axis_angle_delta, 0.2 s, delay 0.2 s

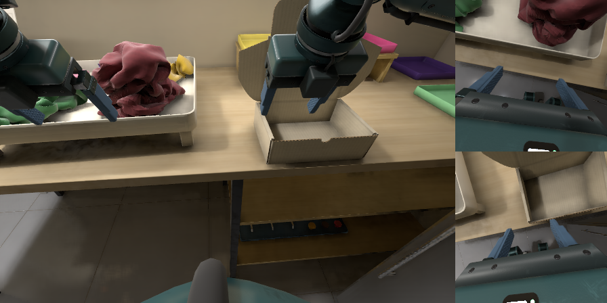R 418 -135 165, 42 0 -91, 0 -100 0, 75. L 417 227 165, 42 0 -91, 0 -100 0, 110. Base. Head -4 42. Camera 113 -6 340, 74 -5 -67, -7 -100 0

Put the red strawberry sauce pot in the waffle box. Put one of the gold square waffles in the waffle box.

right position: 0.0 0.0 0.0
left position: 0.0 0.0 0.0
base: 0.0 6.0 0.0
